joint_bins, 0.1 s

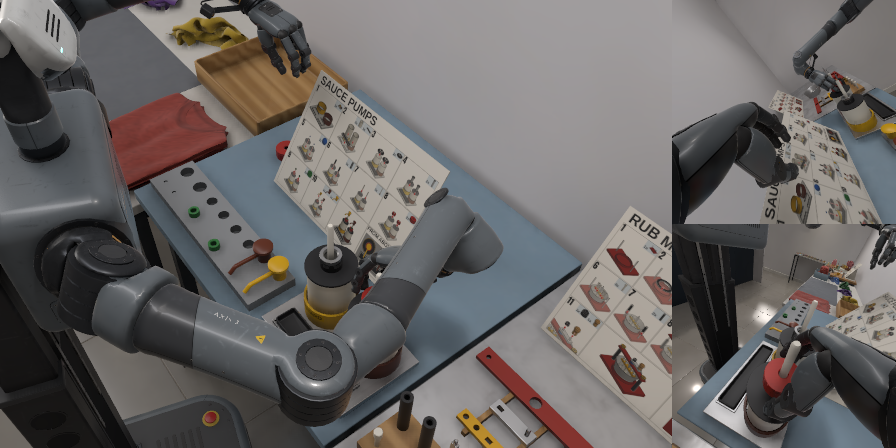R joints 63 59 -61 88 125 -93 -63, 491 -185 1047, -36 -13 -93, -35 94 1, 71, tips 16 3 124, 28 90 125, 6 90 125, -13 40 66. L joints -10 90 23 112 136 -58 -48, 496 315 1204, 18 -32 -93, -46 81 -37, 34, tips 16 -21 124, 26 -72 125, 6 -72 125, -13 -40 66. Torso joints 759. Base. Camera 195 -784 1967, 23 63 -74, 94 -35 0

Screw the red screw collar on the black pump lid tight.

128 128 128 129 127 128 127 188 128 128 128 128 128 128 128 128 128 128 128 128 128 128 128 128 128 128 128 91 128 128 128 128 128 128 128 128 128 128 128 128 128 128 128 128
